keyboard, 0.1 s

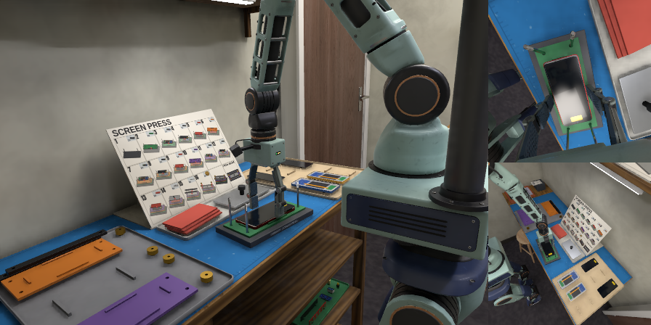R 39 377 882, 0 100 0, -70 0 71, 79. Base. Camera 430, -1 28 96, 100 5 0

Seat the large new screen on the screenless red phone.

> r3 w1 z8
